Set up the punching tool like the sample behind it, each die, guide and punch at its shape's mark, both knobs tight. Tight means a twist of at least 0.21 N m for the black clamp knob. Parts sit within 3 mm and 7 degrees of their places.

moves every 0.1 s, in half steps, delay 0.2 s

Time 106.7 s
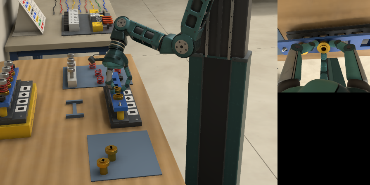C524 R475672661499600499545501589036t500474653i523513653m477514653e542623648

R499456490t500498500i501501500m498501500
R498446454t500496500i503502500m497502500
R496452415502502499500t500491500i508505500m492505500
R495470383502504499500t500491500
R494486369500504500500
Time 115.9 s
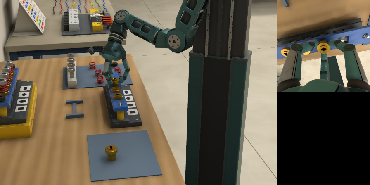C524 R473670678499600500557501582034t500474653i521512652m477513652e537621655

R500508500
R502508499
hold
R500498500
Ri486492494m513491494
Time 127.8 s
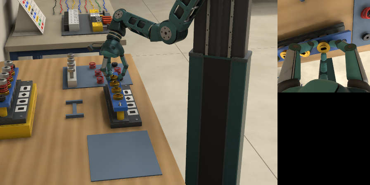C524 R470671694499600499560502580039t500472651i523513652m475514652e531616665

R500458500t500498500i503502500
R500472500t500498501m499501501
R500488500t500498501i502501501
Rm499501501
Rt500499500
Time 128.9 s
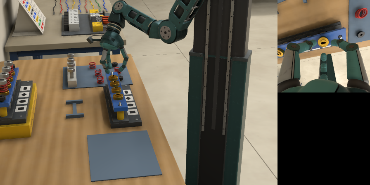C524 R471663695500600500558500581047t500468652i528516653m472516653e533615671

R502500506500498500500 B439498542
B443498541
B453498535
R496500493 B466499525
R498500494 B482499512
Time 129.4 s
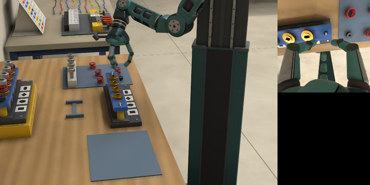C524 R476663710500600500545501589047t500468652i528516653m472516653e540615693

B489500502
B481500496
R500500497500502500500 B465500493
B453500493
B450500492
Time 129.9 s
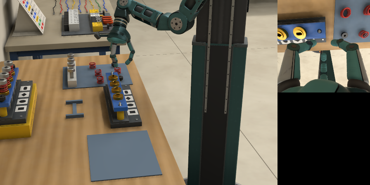C524 R477663716500600501542499591047t500468652i528516653m472516653e542615703

R503498513498500501500 B455500492
B469500494
R498500486 B486500497
hold
hold
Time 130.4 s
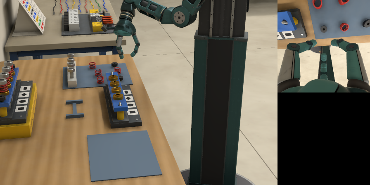C524 R482663742499600499545501589047t500468652i528516653m472516653e546615722

hold
hold
hold
hold
hold
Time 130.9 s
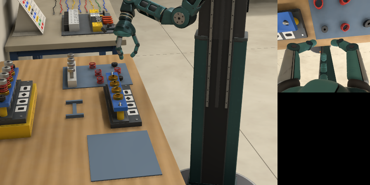C524 R482663740500600500545500589047t500468652i528516653m472516653e546616722

hold
hold
R498502501i501500500m499500500
R494514502t500498500i502501500m498501500
R487530500500498500500
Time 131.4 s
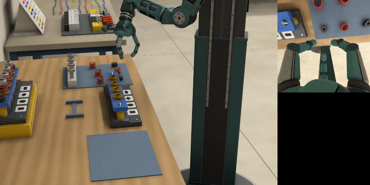C524 R482663739500600500545500589047t500468652i528516653m472516653e546615722

R479554497500494500500
R474570494500492500500
R474574494500492500500
R479564497500494500500
R487548500
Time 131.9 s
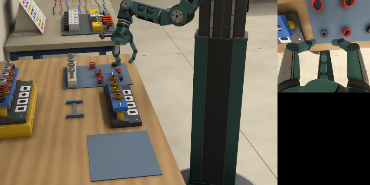C524 R477675739500600500542500591051t500466652i529517653m471517653e541613723

R493532501
R497518500
R499510498
hold
hold
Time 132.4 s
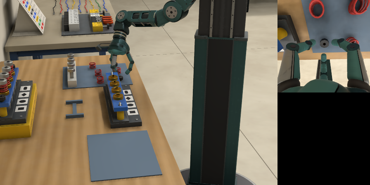C524 R475685739500600500540500592051t500466652i529517653m471517653e538610725

hold
hold
R501512502t500505500i495497500m505497500
R501522504501498502500
R500528503t500504500i495497500m505497500
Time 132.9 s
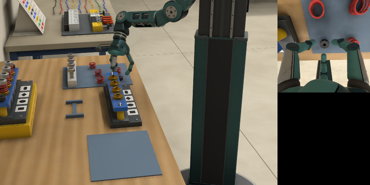C524 R475685739500600500540500592051t500466652i529517653m471517653e538610725

R500526503t500504500i496498500m504498500
R500518500t500502500i497498499m503498499
Rt500505498i493496497m508496497
Rt500501500i499499500m501499500
Rt500503499i495497498m505497498
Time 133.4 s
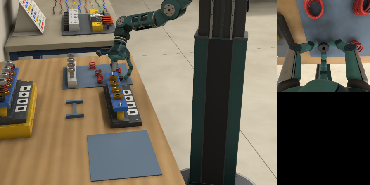C524 R475691740499600500539500592036t500473652i522513652m478513652e535608726

Rt500507498i491495496m508495496
Rt500509497i489494495m511494495
Rt500507498i492495497m508495497
hold
R500490500m509495496
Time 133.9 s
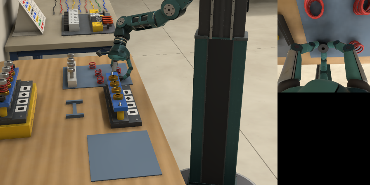C524 R475691740499600500539500592026t500477651i518510650m482510650e535608726

R500472500t500507497i491495496
R500442500
R500412500t500508497
R501390492500498497500i490494495m510494495
R502382480500492497500
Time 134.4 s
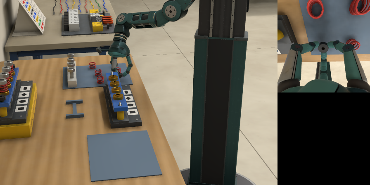C524 R475683740499600500539500592026t500477651i518510651m482510651e539611724

R501400449499484498500
R505436410499474498500
R506470377500468497500
R507488366500464497500
R505496364499460498500
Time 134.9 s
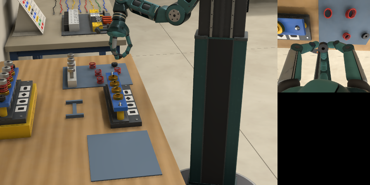C524 R475661727500600500526500596026t500477651i518510651m482510651e540614717

R507496366499458498500
R506498369497458500500
R508498370497458500500
R506498369499456498500
R505496367500456500500
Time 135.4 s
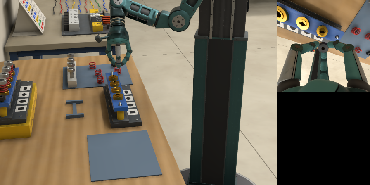C524 R477659692500600501491499600026t500477651i518510651m482510651e539615703

R505498367498456501500
R506498369497458500500
R506498369497462500500
R505498367500464500500
R506506374500468500500
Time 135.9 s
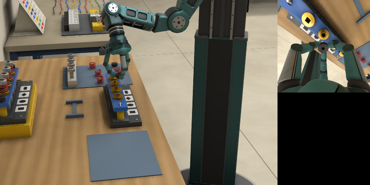C524 R479659659501600501454499589026t500477651i518510651m482510651e533610688

R505514383497474500500
R505526410497482500500
R502534443
R502532477
R500522494498500501500
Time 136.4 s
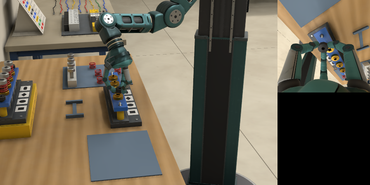C524 R480663630501600501435499576026t500477651i518510651m482510651e527600672

R498510501
R498504501
R500502500
hold
hold
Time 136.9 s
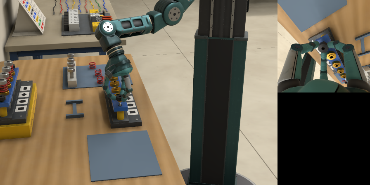C524 R480667629500600501435500576026t500477651i518510651m482510651e526599672

hold
hold
R498502504499500498500
R496504508497500500500
R497506505497500500500
R500508503
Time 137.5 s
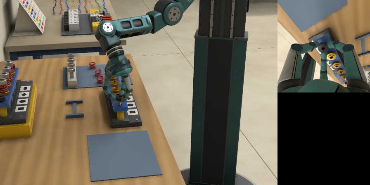C524 R480667629500600500435500576026t500477651i518510651m482510651e526599673

R500508500
R500510500
R500510500
R500510500
hold
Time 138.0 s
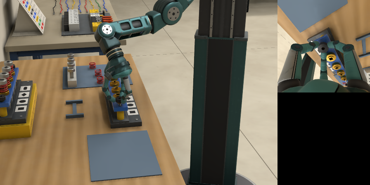C524 R480670630501600499435501576026t500477651i518510651m482510651e526599673

hold
Rt500509496i491495496
hold
R499502498500502500500
R499500498500516500500
R499500498500536500500
R499500498501566502500
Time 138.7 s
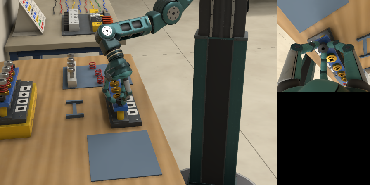C524 R480670630501600499438501578026t500477651i517510651m482510651e526600673

R500500497501592502500
R500500497501606502500
R500498497500608500500
R500498497500608500500
R499498496498604501500
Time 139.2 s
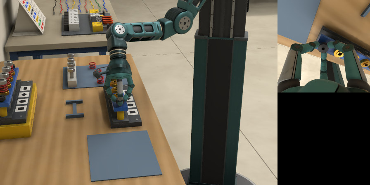C524 R480670630501600500509500600026t500477651i517510651m482510651e539612678

R499498496500590503500
R499496496500570503500
R497496497500540503500
R497496497500516500500
hold
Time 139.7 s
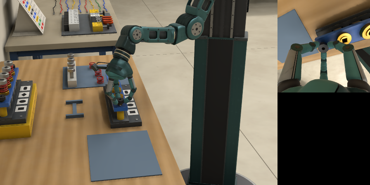C524 R480670630500600500571500571026t500477651i518510651m482510651e548616679

hold
R500500500500500500500
hold
hold
hold
R500500500500500500500
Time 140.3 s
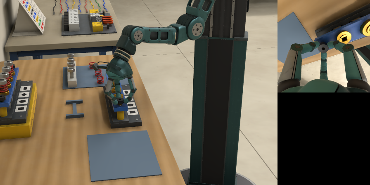C524 R480670630500600500572500569026t500477651i518510651m482510651e548616679

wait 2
Rt500507497i490495495m510493495
Ri490496495m510494495
R499498498500498500500t500503499i495498498m505497498
R497498497500494500500t500501500i500500501m499500500
R496496495504468499500t500499500i501500500
R497498497509426495500t500498500i501501500m499501500
R499498496513396494500
R499498496513384494500t500500499
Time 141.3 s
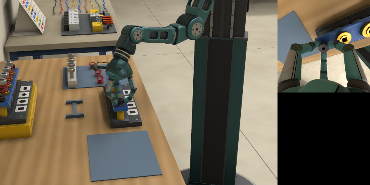C524 R480670629500600501566499575029t500476651i519511652m480511651e547615678

R500498497515384496500
R502500499514384501500t500501500i499500499
R503500500510384502500
R503500500506384500500m501500499
R501498502502384499500
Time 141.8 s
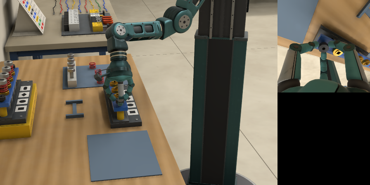C524 R480670629494599513466485593031t500476651i520511651m479512652e533605671

R501500502502384499500
R500500503502384499500
R501500502502384499500m501499499
R503500503500384500500m501500500
R501498502500386500500
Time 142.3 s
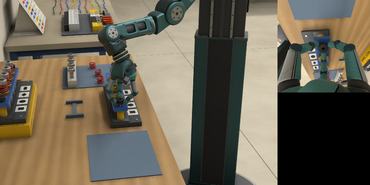C524 R480670629484599503403484519031t500475651i520511651m479512651e526595665

R500498503502386499500
R498498501502384499500
R498500501500384500500
R500500500501384502500
R500500500501384502500
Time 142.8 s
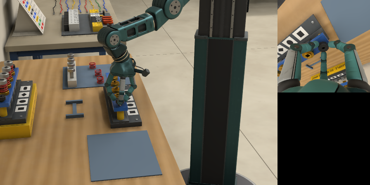C524 R480670629490599488433485428031t500475651i520512651m480512651e526592660

R500500500501384502500
R498500501500386500500
R499500498500386500500t500501499
R497502500500384500500
R499502498501384502500
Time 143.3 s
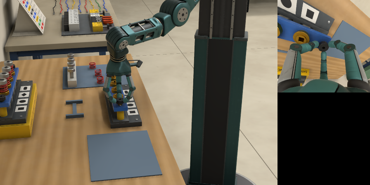C524 R480669629505599485526484405031t500475651i521512651m480512651e534600662

R500500500500386503500t500501500
R500500500498384501500t500500501
R499500498500384500500i498499500
R499502498500386500500
R499502498498396501500
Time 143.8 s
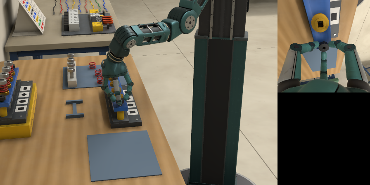C524 R480670629515599496595484473031t500476651i521512651m480512651e540608668

R499502498498414501500i498499499
R500500500500442500500i498499499
R500500500500474500500
Ri497498499
hold
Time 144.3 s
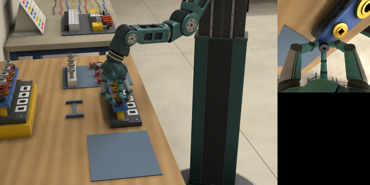C524 R480670629514599507589484543031t500476651i521512652m480512651e541610671

Rt500498501i500500501m497502501
Rt500502501i502501501
Rt500503501m498501501
R500500500500502500500t500504500m499501501
R500500500500506500500t500505500
R501500502500534500500t500505500
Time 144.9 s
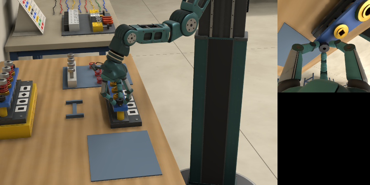C524 R480670629514599507589485543033t500478652i522513652m477513652e541610672

R503500503500576500500t500503498i494497498m505497498
R503500503502604499500t500510495i486492494m514492494
R501500504502614499500t500517491i478488489m521488489
R503500503500616500500t500518491i479488488m518490490
R503500503501616502500
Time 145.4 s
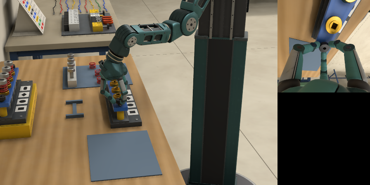C524 R480670629516599497597484482026t500480652i520511652m482510650e540608668

R504498502502616499500m516490491
R504498502502616499500
R504498499502616499500i480488489m516490491
R504498499502616499500
R504498499499616498500
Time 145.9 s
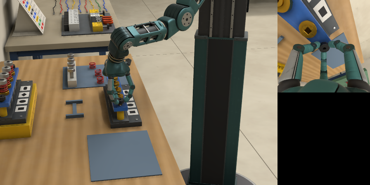C524 R480670630505599486535485408025t500480652i520511652m483510650e534601663

R505498496499616498500i480487488m515490491
R503498495499616498500i480487488m515490491
R503498495499616498500i481487489m515489491
R502498493499614498500t500517492i481487489m515489491
R500498494497614500500i481486489m515489491
